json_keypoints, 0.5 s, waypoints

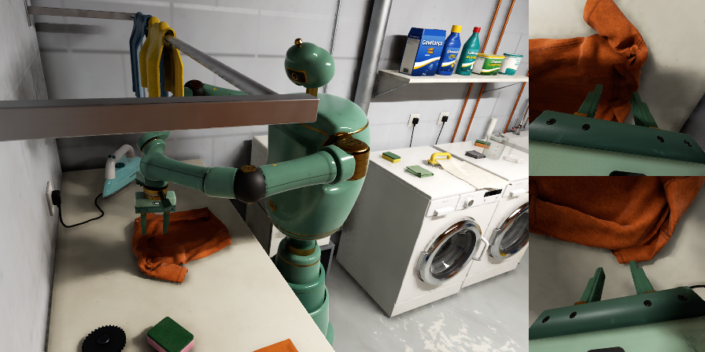R 533 -172 974, -1 0 -100, 89 46 -1, 45. L 569 42 994, 7 0 -100, 99 -8 7, 50. Base. Camera 687 967 1638, -41 -80 -44, -91 41 9
{"right": {"points": [534.3, -172.1, 1094.2, 504.3, -187.4, 974.5, 562.0, -157.4, 973.8]}, "left": {"points": [560.3, 41.7, 1114.0, 603.7, 39.3, 996.8, 533.7, 44.9, 991.9]}, "base": [0.0, 0.0, 0.000]}

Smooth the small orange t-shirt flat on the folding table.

{"right": {"points": [537.5, -173.4, 1091.5, 508.7, -188.8, 971.6, 565.8, -157.9, 971.5]}, "left": {"points": [564.6, 37.4, 1112.3, 609.2, 34.6, 995.5, 539.3, 40.3, 989.9]}, "base": [-0.1, 0.1, 0.000]}
